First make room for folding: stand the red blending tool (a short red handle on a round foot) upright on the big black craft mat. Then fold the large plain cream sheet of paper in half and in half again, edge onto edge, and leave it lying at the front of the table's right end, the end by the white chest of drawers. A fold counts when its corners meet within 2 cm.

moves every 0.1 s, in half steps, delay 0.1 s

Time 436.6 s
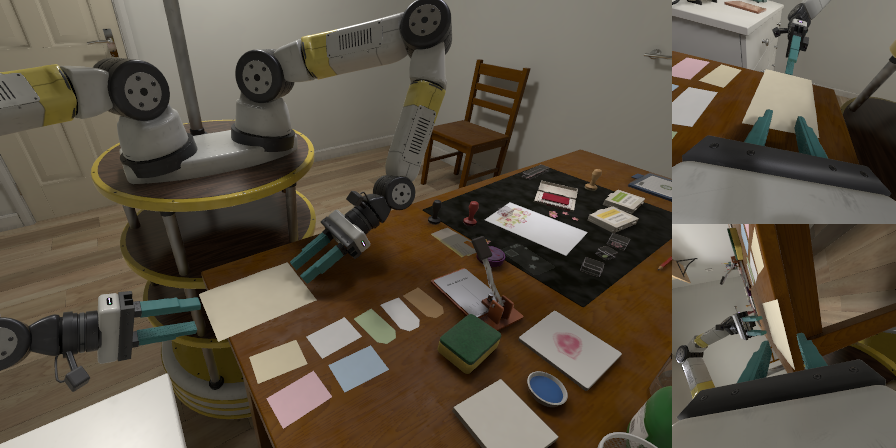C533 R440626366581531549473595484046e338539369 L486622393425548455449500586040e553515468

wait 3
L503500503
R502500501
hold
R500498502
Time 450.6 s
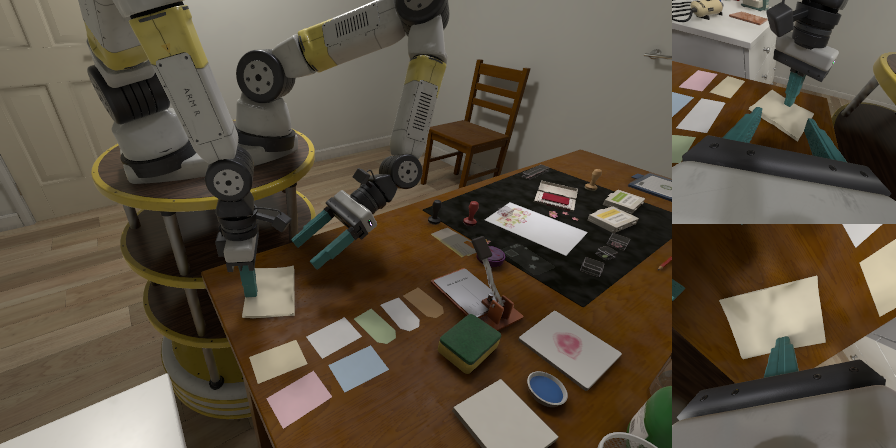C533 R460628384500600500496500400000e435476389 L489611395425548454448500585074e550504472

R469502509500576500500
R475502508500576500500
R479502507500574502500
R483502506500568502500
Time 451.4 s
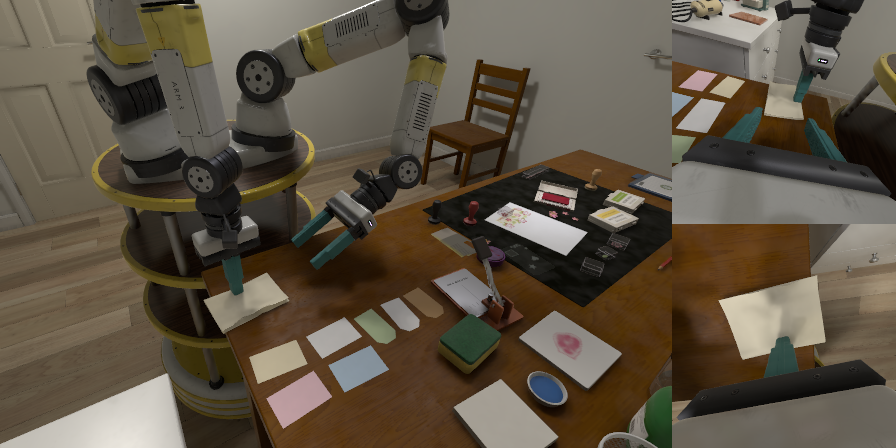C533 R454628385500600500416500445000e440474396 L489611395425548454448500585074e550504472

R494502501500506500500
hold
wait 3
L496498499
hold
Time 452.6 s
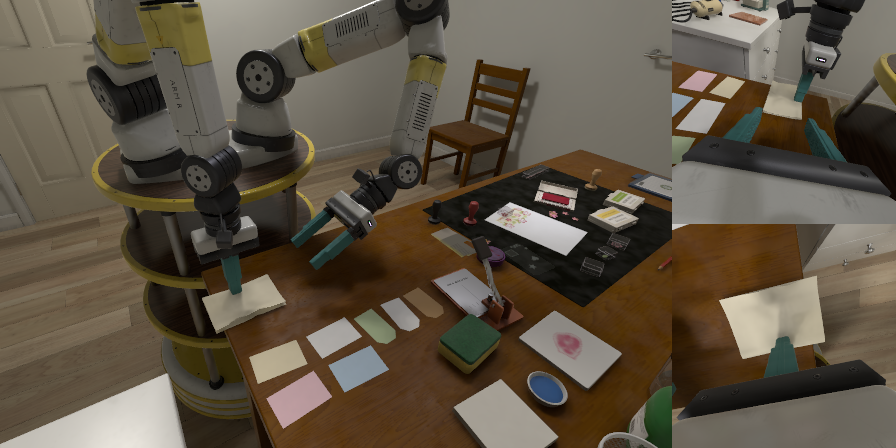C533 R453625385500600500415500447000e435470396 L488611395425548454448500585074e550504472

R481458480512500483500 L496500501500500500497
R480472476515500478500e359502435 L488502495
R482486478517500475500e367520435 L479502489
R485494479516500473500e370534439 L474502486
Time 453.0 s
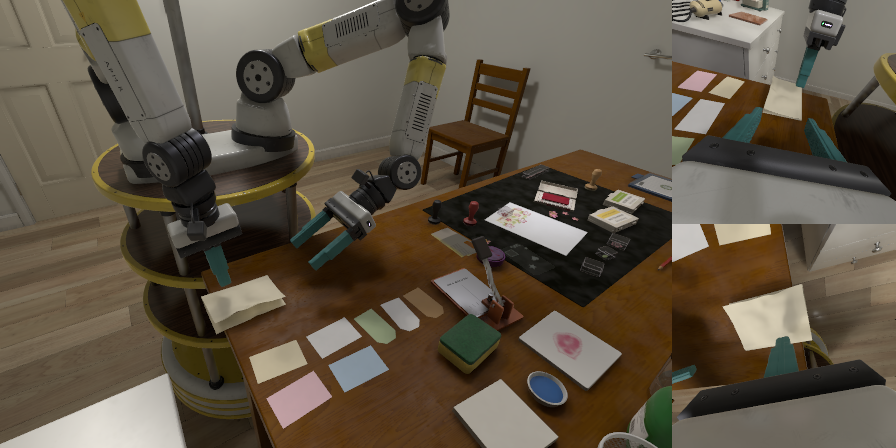C533 R449618381513599509416516448000e407469384 L487612394425548454448500585074e550505471

R484494477516500473500e368544445 L469504483
R482494476518500471500e359556454 L455506476500500500494
R483492471519502469500e357566462 L444508470
R480492470521502466500e357580471 L438510464500500500494
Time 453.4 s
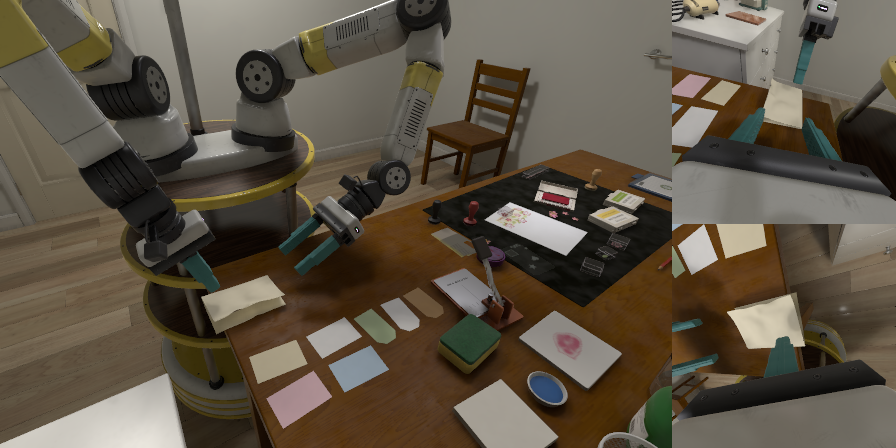C533 R446617375533592521421539452000e377480375 L478613389425548454448500586065e551510466

R477492466523500459500e348602477 L426512456
R475494465526500455512 L421516455500500500497
R481504472528502454500 L436524464
R489516482528502452537 L459532475
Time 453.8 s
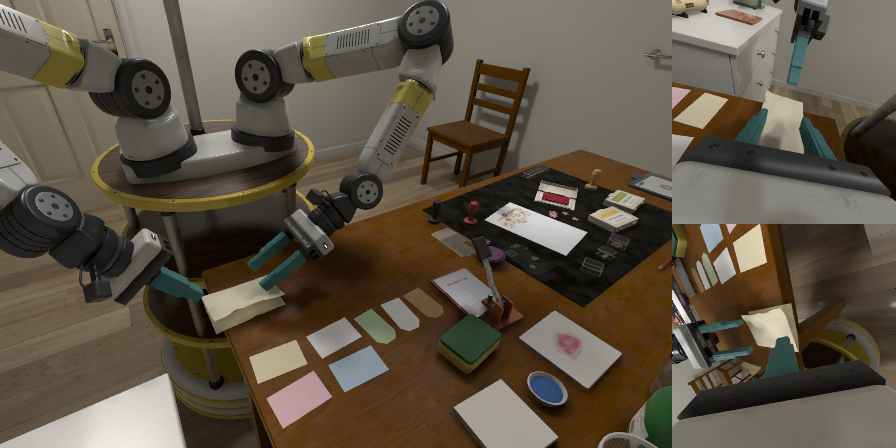C533 R441616367558573536438569462000e346505372 L462617380424548455449500586056e551522457

R499532494528500452500 L481534490
R505540503527500457540 L496534499
R508536506523500466540 L502532501
R506528507517500475520 L500524502
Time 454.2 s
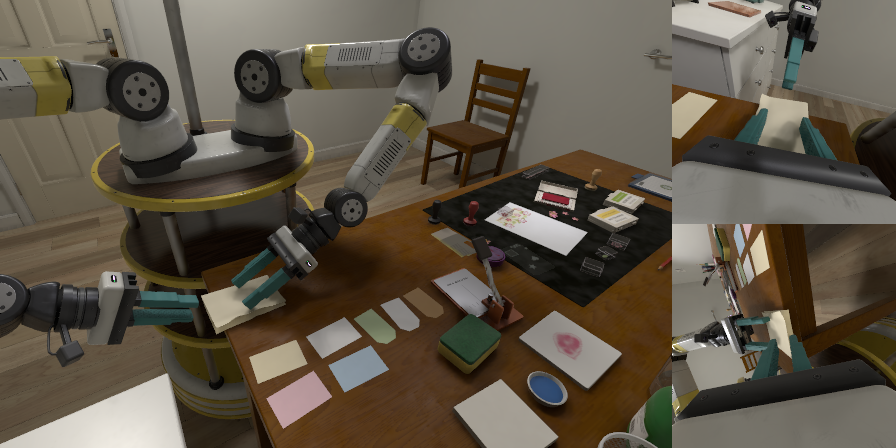C533 R441623366578540548466592479043e334539372 L459625377425548455448500586056e552531454

R503514505507500488500 L501512504
hold
R500498502500500500500 L501512504501498498500
hold
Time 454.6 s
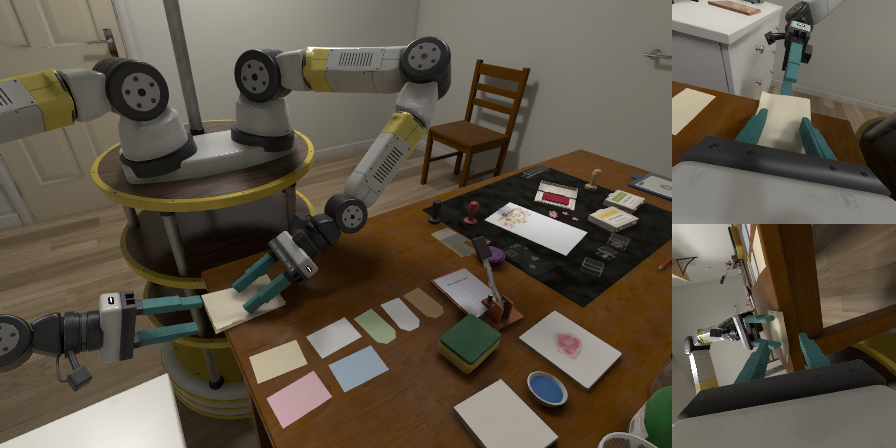C533 R441625366581531550474595484052e333545372 L458626377424546454448500586056e553533455

hold
hold
hold
R513502509
R525502517
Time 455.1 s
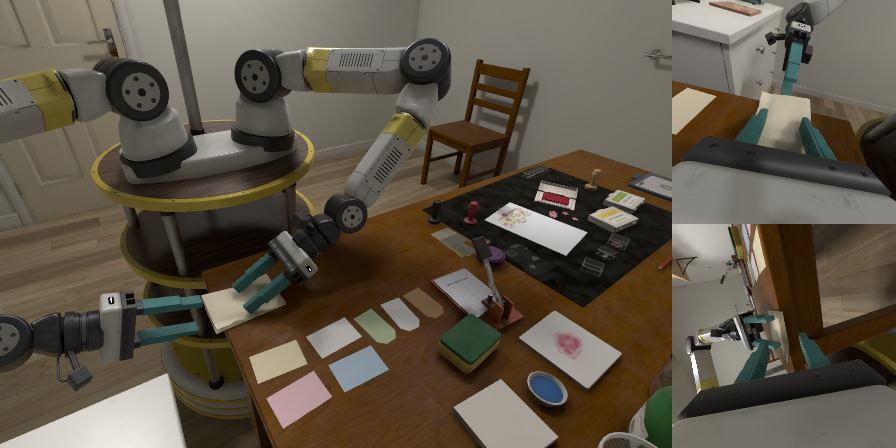C533 R441625367581531550473595484052e334546372 L458626377424546454448500585056e553533455

R529502520
R527502518
R515500511
hold
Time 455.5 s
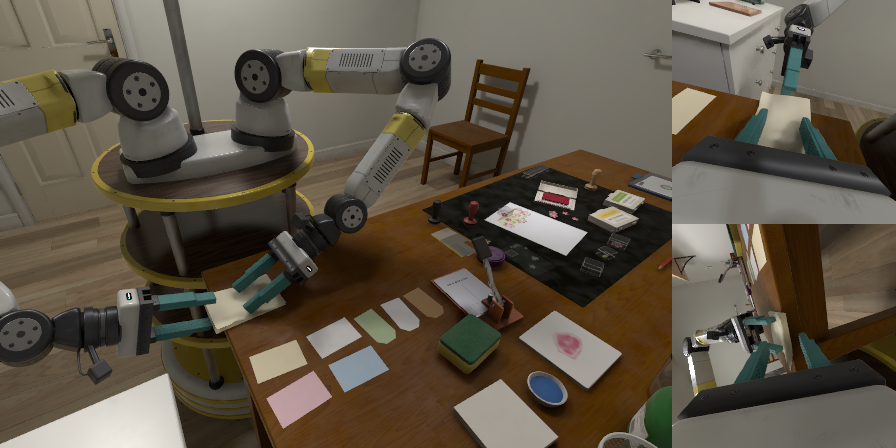C533 R447626370581531550474595484052e336547371 L458626377424546454448500585056e553533455

hold
R500500502500500500460
R500500502500500500460
R500500502500500500460
R498498500500500500460
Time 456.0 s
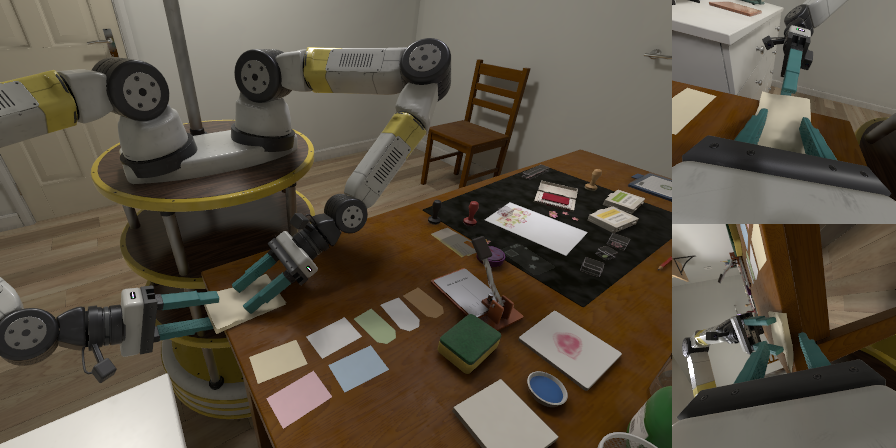C533 R448626370581531550473595484037e336547371 L458626377424546454448500585056e553533455

R498498500500500500474
hold
hold
hold
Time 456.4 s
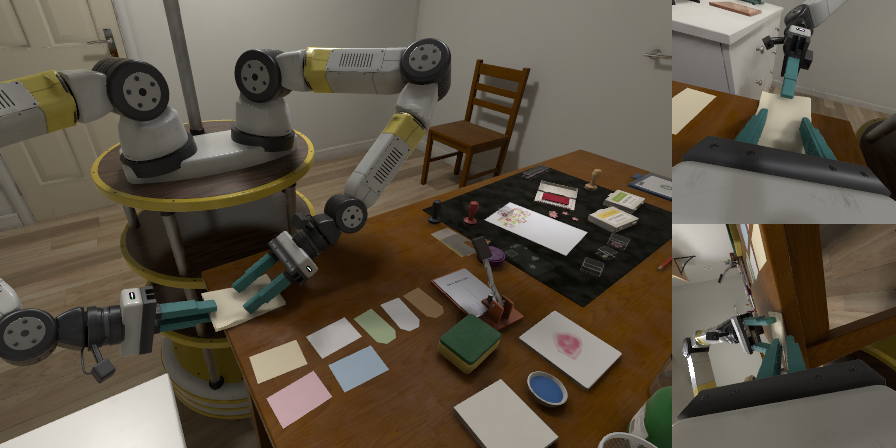C533 R447626370581531550473595484008e336547371 L458626377424546454448500585056e553533455

hold
hold
R500498502499498502500
R503492503494500510500
R503486503488500519500
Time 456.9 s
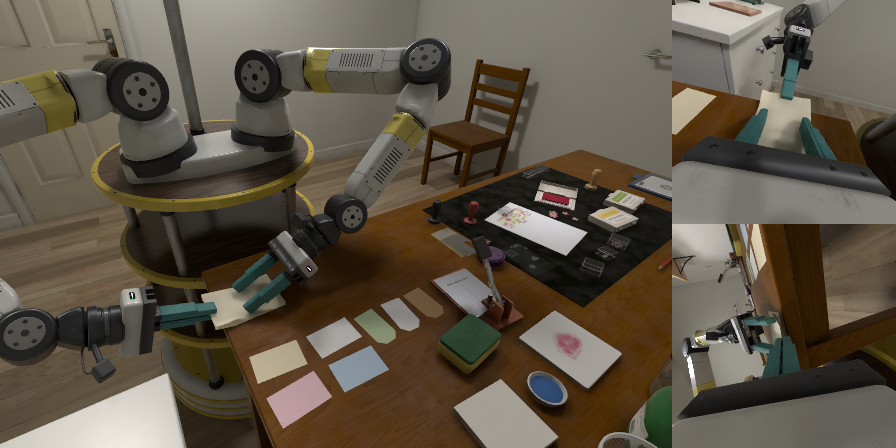C533 R448626370580533550472595483002e336543370 L458626377424546454448500585056e553533455

R503480505483500525500
R506480507480500529500
R508480506481500531500
R510478508481498531500
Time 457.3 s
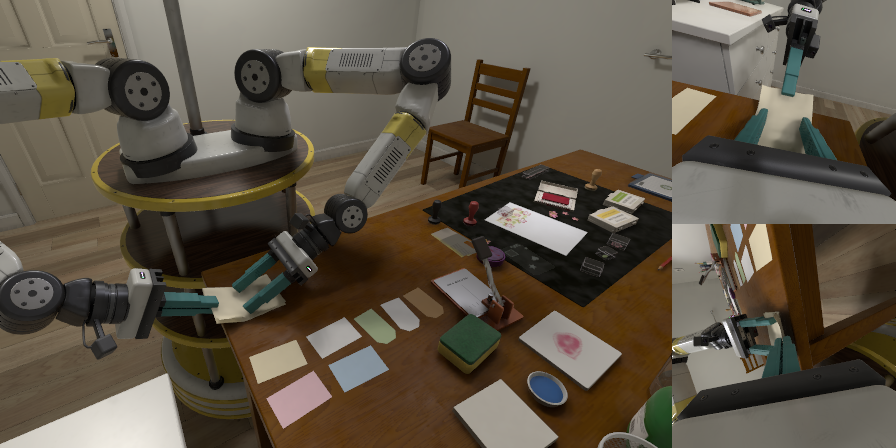C533 R449622371572554544454584472002e344521368 L458626377424546454448500585056e553533455

R511478510479498534500
R511480510479500534500
R511484512481500531500 L503512503
R511486512481500531500
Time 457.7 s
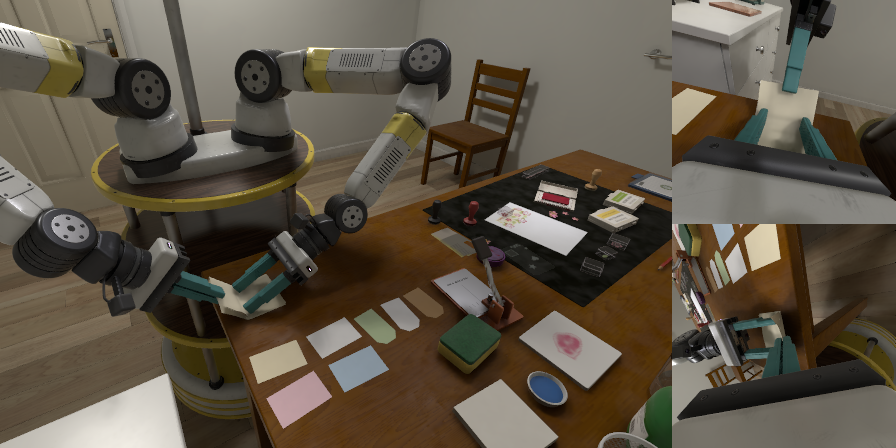C533 R451618373555576534435565460002e363496369 L458626377424546454448501586056e553534456

R513486511483498531500
R513488511484498528500
R509490510487500522500
R506492507490500517500
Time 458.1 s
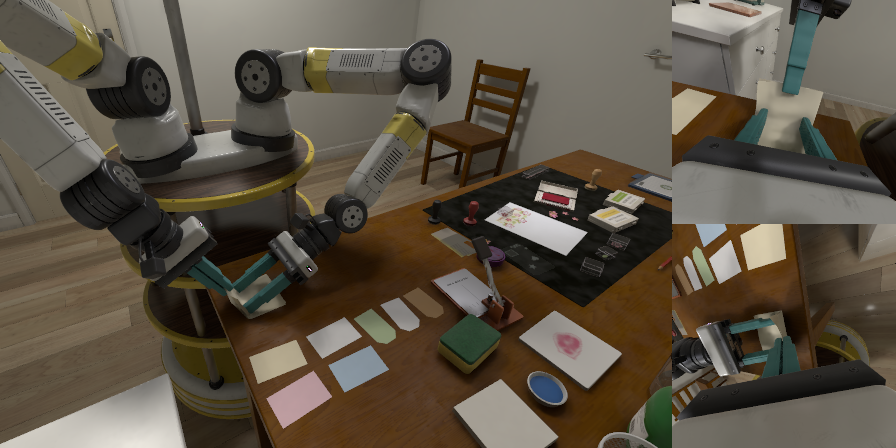C533 R455615375537590523423544453002e386479375 L459626377424546454448501586056e553534456

R503494503 L500512502
hold
R498496500500500500500
hold
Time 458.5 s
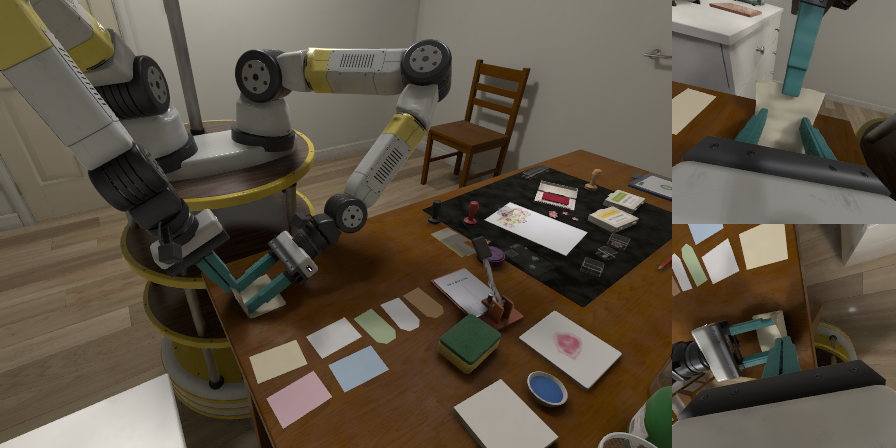C533 R456615375532593520421538452002e391476377 L459625377424546453448501585056e553534456

hold
L503498503
L508486506
L520478516
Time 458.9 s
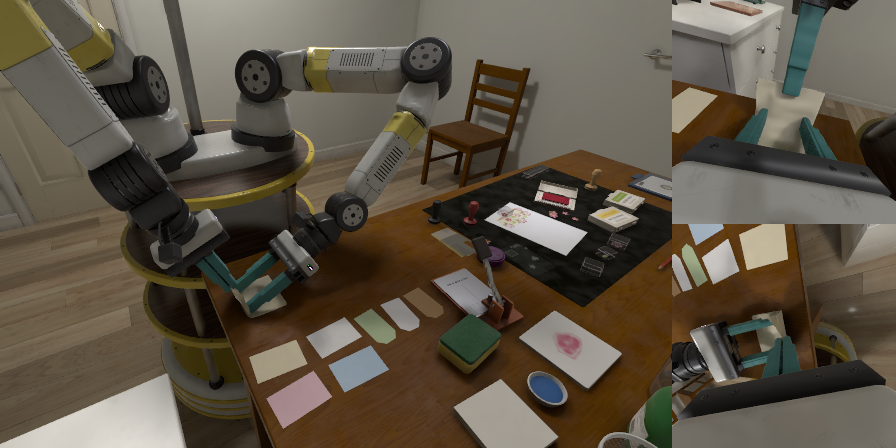C533 R455615375532593520421538452002e391476377 L460624378425547454448500585056e553531456

R499498502 L540478528
L552488535
L549500533
L529512520
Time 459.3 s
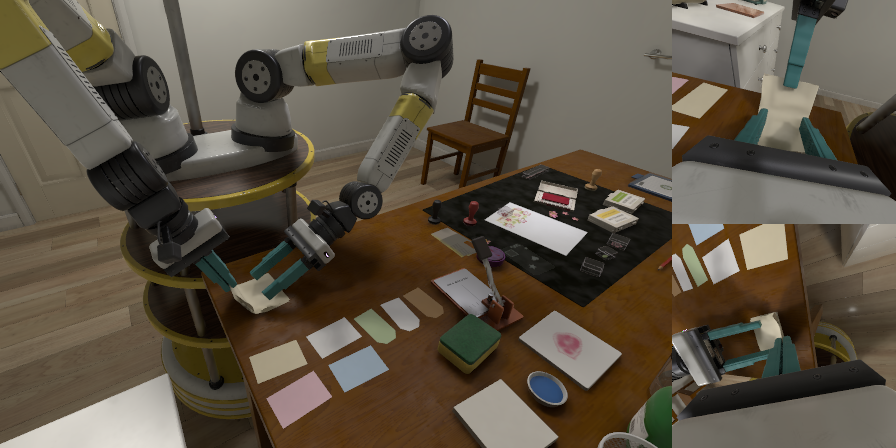C533 R455614375532593520421538452002e391476377 L470622384425548454448500585056e553522462

L508520506
L499522502
L499518502
L500510502
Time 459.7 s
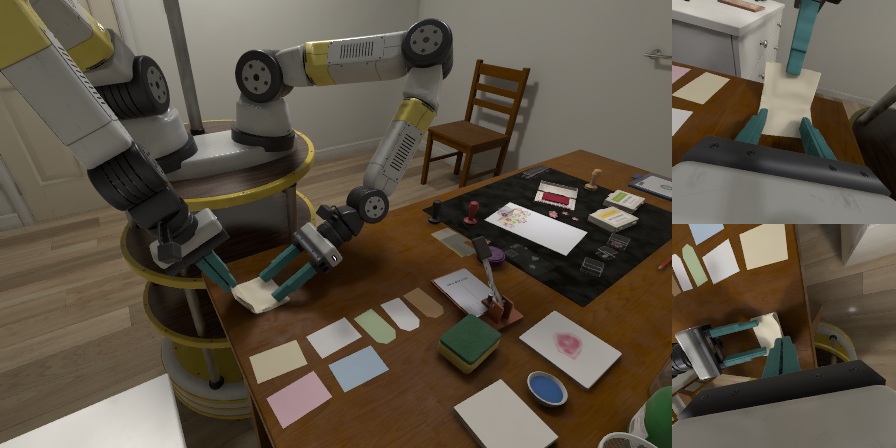C533 R455614375532593520421538452002e391476377 L471626385425547454448500585056e554525461

hold
hold
hold
R511500512491494514500e560480518
R526498521482488527500e620462545
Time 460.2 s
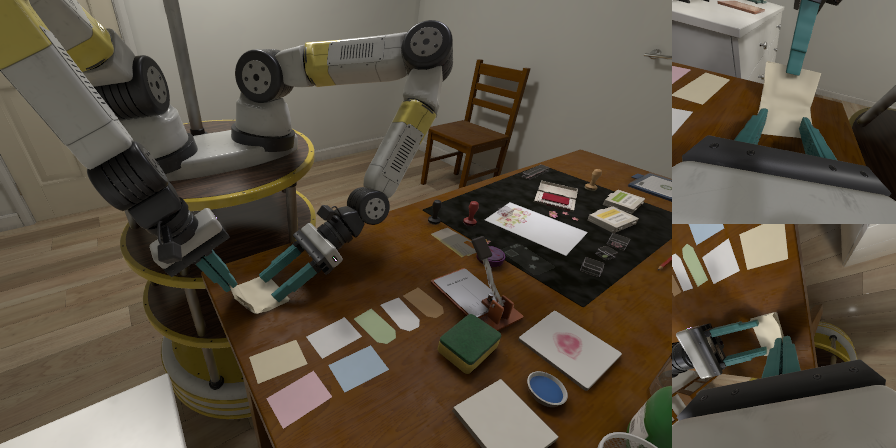C533 R455615375530593520421536451002e396474378 L471626385424546454448500585056e554525462

R530496524479488532500e639460563
R524496521479494532500e632470571
R521498518477498532500e625480577
R521502518475498533500e624492579
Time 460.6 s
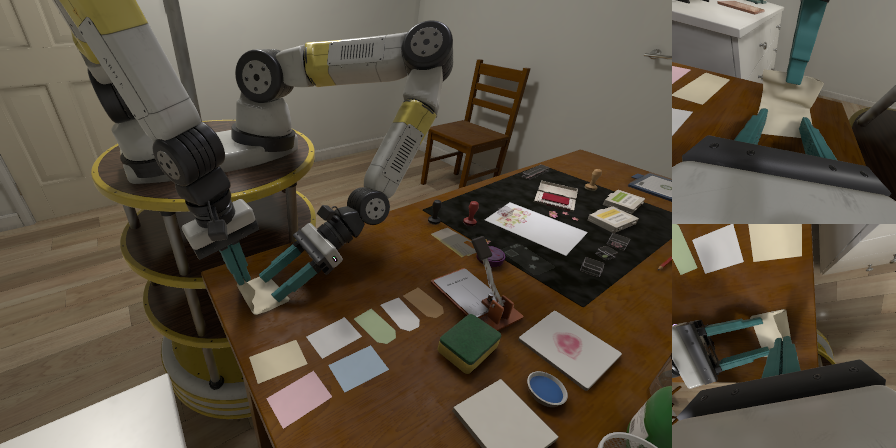C533 R462614380507600506419510442002e424467393 L471626385424546454448500585056e554526461

R523506519475500533500
R525508519478500528500
R521512518484500520500
R513510511491500513515
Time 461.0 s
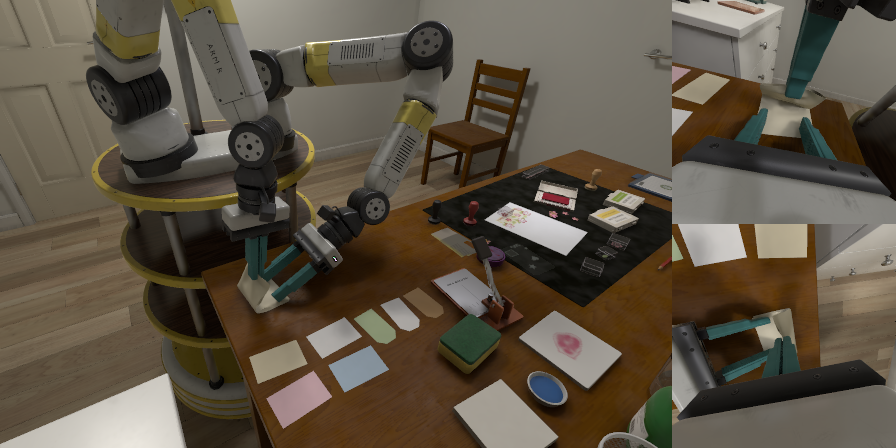C533 R467616384485598490420482442002e446469408 L471626385424546454448500585056e554526461

R505504505
R500500502498500500500
hold
R501504504503500495500
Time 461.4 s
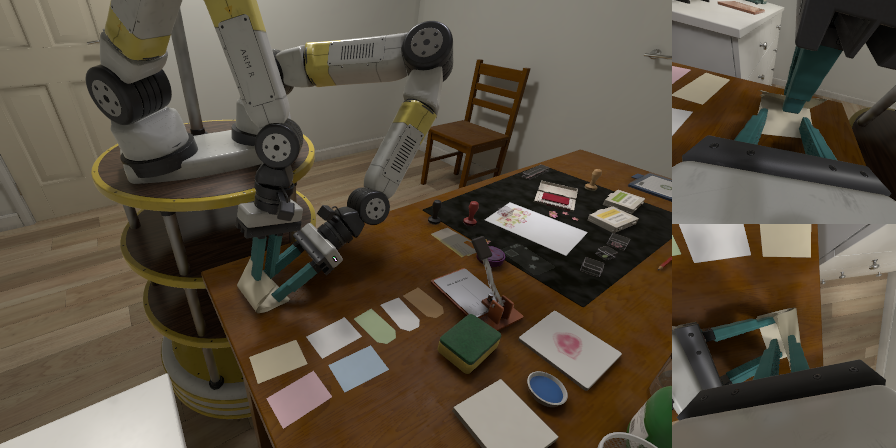C533 R469617385481597487421477443017e449470411 L471626385424546454448500585056e554526462

R509512510511500485500
R513518513517500477500
R513518509517500475500
R510514506514500480500
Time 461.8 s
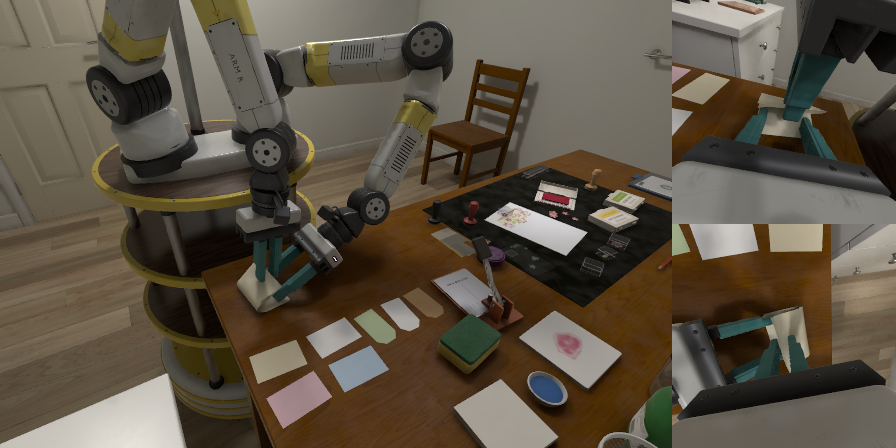C533 R471620386493600496419492442017e443471402 L471626385424546454448500585056e554526462

hold
hold
hold
hold
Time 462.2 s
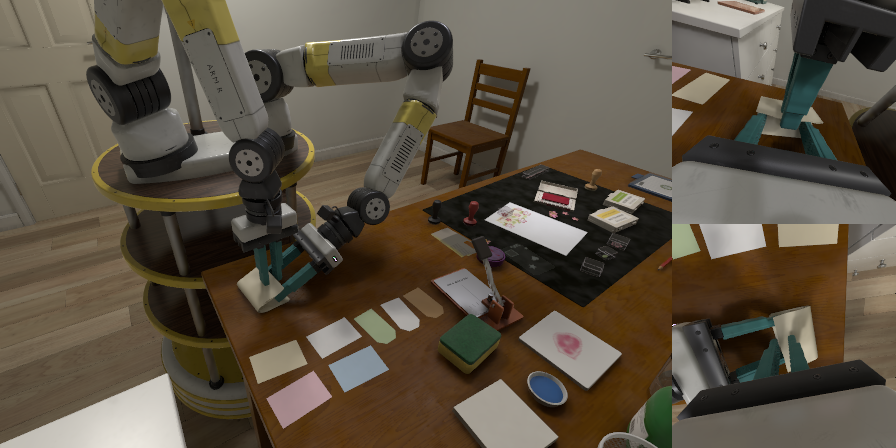C533 R472621387499600500419499442017e440472398 L471626385424546454448500585056e554526462

hold
hold
R496500501
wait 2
R498500500 L503504503
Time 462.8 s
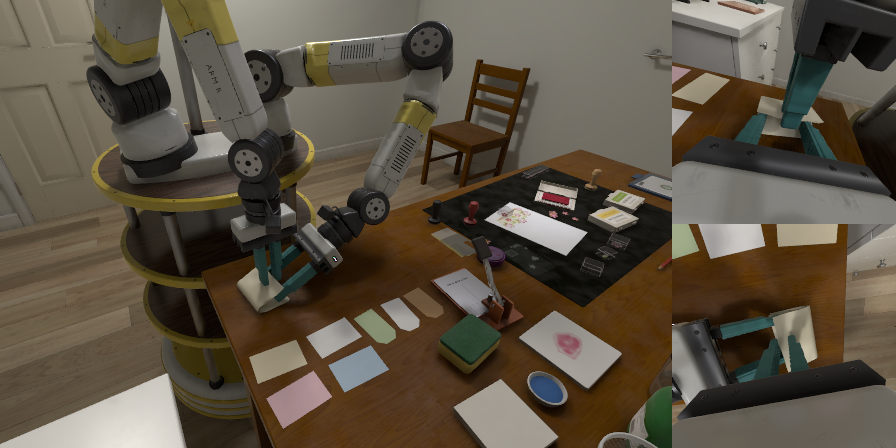C533 R472621387499600500419499442017e440472398 L471626385424546454448500585056e554526462

R499502502 L508498508501498496500
R501508504 L522494523501492498500
R503514505 L536490539501486498506
R503518505 L533486533500490498500
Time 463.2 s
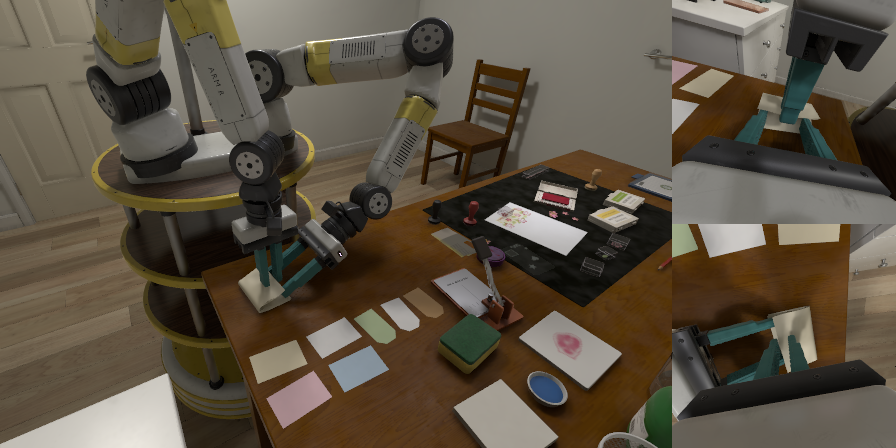C533 R473623387499600500419499442017e442473398 L476625390428548450443500582056e556524470

R501520504 L519482518
R500520502 L505482505
R499518502 L496482499
R498510500 L493488498
